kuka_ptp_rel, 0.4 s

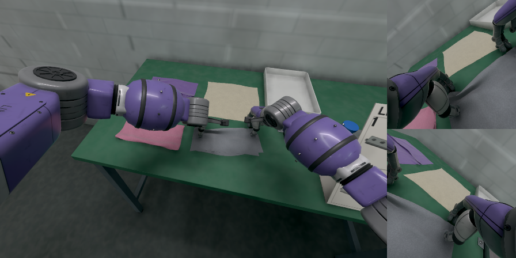R joints 67 26 -57 77 28 -58 38, 612 -114 21, 1 0 -100, 99 13 1, 28, tips 16 27 124, 23 69 125, 6 69 125, -10 40 65. L joints 94 26 -106 87 34 -62 92, 571 78 22, 1 1 -100, -99 -13 -1, 39, tips 15 -20 124, 23 -74 125, 6 -75 125, -10 -40 65. Torso joints 475. Base. Head 12 50. Camera 140 16 540, 63 13 -77, 21 -98 0

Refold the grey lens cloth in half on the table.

R: PTP_REL {A1 -0.29, A2 -0.38, A3 -0.08, A4 -0.98, A5 -0.29, A6 0.85, A7 -0.13}
R: GRIP(34.7)
R: SET_thumb({thumb_x -0.2, thumb_y -1.0, thumb_z -0.3})
L: PTP_REL {A1 -0.78, A2 -0.42, A3 -0.03, A4 -0.94, A5 -0.63, A6 0.51, A7 0.18}
L: GRIP(43.1)
L: SET_thumb({thumb_x -0.1, thumb_y 3.6, thumb_z 0.2})
L: SET_index({index_x 0.0, index_y -2.5, index_z 0.2})
L: SET_middle({middle_x 0.0, middle_y -1.5, middle_z 0.1})
L: SET_ring({ring_x 0.0, ring_y 0.0, ring_z 1.3})
